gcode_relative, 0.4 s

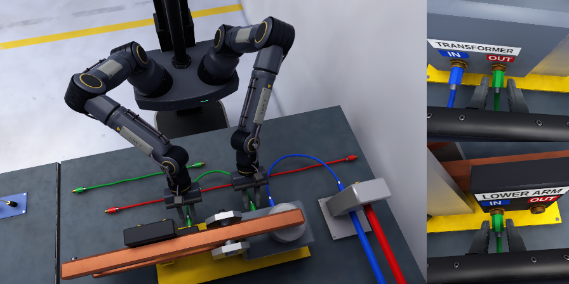R 686 -96 78, 62 0 -79, 0 -100 0, 25. L 684 118 77, 68 -2 -73, -1 -100 1, 28. Base. Camera 859 -45 1005, -41 9 -91, 22 97 -1

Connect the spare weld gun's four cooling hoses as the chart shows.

T1 G91 G1 X1.4 Y-0.2 Z-0.3 A0.1 B-0.2 C0.0 S30.4
T2 G91 G1 X2.3 Y0.2 Z-0.8 A0.0 B0.0 C0.0 S30.4
M100 (base) -0.5 0.0 0.0
